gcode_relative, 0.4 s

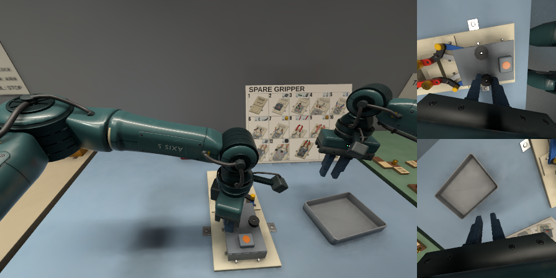R 443 -359 111, 0 0 -100, 32 95 0, 19. L 346 -70 63, -1 -1 -100, -93 37 0, 23. Base. Camera 118 -5 444, 84 -5 -54, -6 -100 0

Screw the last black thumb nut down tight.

T2 G91 G1 X0.4 Y0.0 Z-0.2 A-0.4 B-0.9 C-48.7 S0.0
